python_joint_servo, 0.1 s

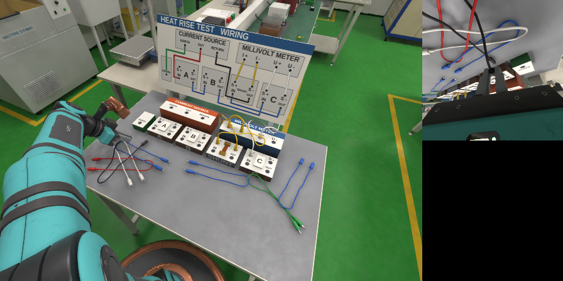R joints -45 -9 121 -38 67 97, 507 260 881, 46 -35 -82, 60 80 0, 12. Camera 67 -167 1484, 64 13 -76, 21 -98 2
arm.servo_j([-0.779, -0.148, 2.116, -0.671, 1.169, 1.696])
arm.gripper.move(0.012)

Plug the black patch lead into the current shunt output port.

arm.servo_j([-0.785, -0.150, 2.105, -0.660, 1.204, 1.721])
arm.gripper.move(0.000)
